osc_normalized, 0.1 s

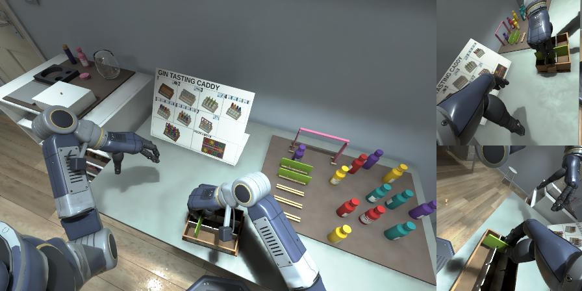R 328 89 94, -4 6 -100, 19 98 5, 0, tips 14 40 124, 23 52 125, 6 53 126, -10 43 56, -22 42 51. L 427 300 183, 0 0 -100, -50 87 0, 96, tips 15 12 123, 21 -106 124, 4 -106 125, -13 -107 122, -28 -104 102. Base. Camera 108 11 710, 63 8 -78, 12 -99 0

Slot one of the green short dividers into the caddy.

[0.002, -0.002, -0.012, 0.000, -0.004, 0.000, 1.00, 0.000, 0.000, 0.000, 0.000, 0.000, 0.000, 0.000, 0.000, 0.000, 0.000, 0.000, 0.000, 0.000, 0.000, 0.000, 0.000, 0.000, 0.000, 0.000, 0.000, 0.000, -1.00, 0.000, 0.000, 0.000, 0.000, 0.000, 0.000, 0.000, 0.000, 0.000, 0.000, 0.000, 0.000, 0.000, 0.000, 0.000, 0.000, 0.000, 0.000]
